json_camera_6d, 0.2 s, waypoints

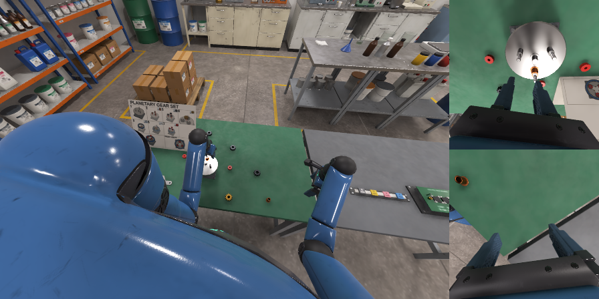R 424 176 734, -2 52 86, 55 -71 44, 94. L -83 28 824, 11 35 93, -92 -31 22, 38. Base. Camera 818, 0 -59 -81
{"right": {"position": [0.424, 0.176, 0.734], "rotation": [-0.838, -0.474, 0.270, 0.546, -0.712, 0.442], "gripper": 0.094}, "left": {"position": [-0.083, 0.028, 0.824], "rotation": [-0.366, 0.886, -0.286, -0.924, -0.310, 0.225], "gripper": 0.038}, "base": [0.000, 0.000, 0.000]}

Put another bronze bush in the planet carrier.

{"right": {"position": [0.424, 0.176, 0.734], "rotation": [-0.838, -0.475, 0.270, 0.546, -0.712, 0.442], "gripper": 0.094}, "left": {"position": [-0.045, 0.049, 0.810], "rotation": [-0.452, 0.849, -0.273, -0.883, -0.382, 0.272], "gripper": 0.042}, "base": [0.000, 0.000, 0.000]}
